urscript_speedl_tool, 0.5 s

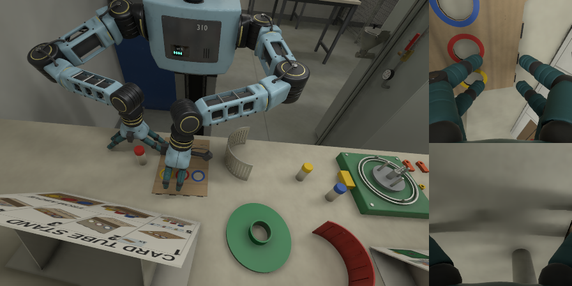R -224 574 456, -5 100 0, 100 5 -4, 112, tips 18 -95 113, 19 97 111, -19 96 111, -19 -93 114. L -79 534 314, -17 96 -20, -2 -21 -98, 41, tips 18 29 131, 19 -28 132, -19 -29 131, -19 29 131. Base. Camera 574, 6 75 66, 100 -8 0

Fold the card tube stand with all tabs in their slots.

speedl(in_tool([0.000, 0.001, 0.000, 0.00, 0.00, 0.00]), a=5) # right
rq_move(0) # right
set_thumb([0.000, 0.000, 0.000]) # right
set_index([0.000, -0.005, 0.002]) # right
set_middle([0.000, -0.003, 0.001]) # right
set_ring([0.000, 0.000, 0.000]) # right
speedl(in_tool([0.001, 0.000, 0.000, 0.00, 0.00, 0.00]), a=5) # left
rq_move(0) # left
set_thumb([0.000, 0.062, -0.003]) # left
set_index([0.000, -0.062, -0.002]) # left
set_middle([0.000, -0.063, -0.003]) # left
set_ring([0.000, 0.063, -0.003]) # left
set_base([0.000, 0.000, 0.000])
